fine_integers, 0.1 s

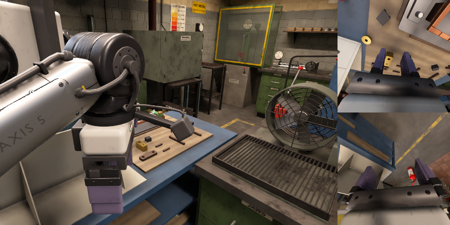R 347 -357 299, 0 0 -100, 0 -100 0, 94. L 283 246 101, 0 0 -100, 60 80 0, 38. Base. Camera 411 -615 510, 5 93 -37, 100 -5 3
34654,-35661,29850,31399,10,7,9400,28263,24642,10120,9887,29806,18,3846,0,0,0

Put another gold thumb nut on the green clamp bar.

34656,-35674,29854,31402,11,9,9400,26994,22686,10020,7651,30457,19,3846,-6,0,3
